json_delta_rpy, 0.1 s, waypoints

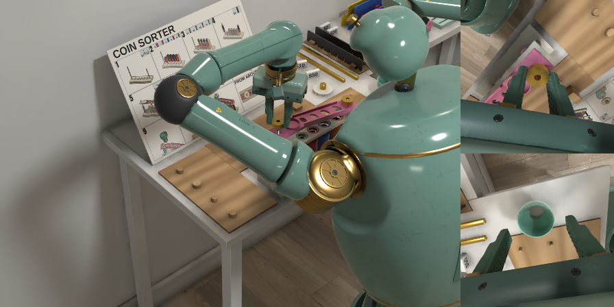R 442 -359 83, 0 0 -100, -100 0 0, 75. L 371 118 195, 0 0 -100, 86 50 0, 28. Base. Camera -605 1068 1241, 59 -49 -64, -64 -77 0

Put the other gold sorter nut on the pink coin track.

{"right": {"position": {"x": 0.1, "y": -0.7, "z": -0.5}}, "left": {"position": {"x": -0.2, "y": -0.4, "z": -3.4}, "rotation": {"roll": 0.0, "pitch": -0.4, "yaw": 0.5}, "grip": 0.21}, "base": {"forward": 0.1, "left": 0.4, "turn_left": 0.0}}
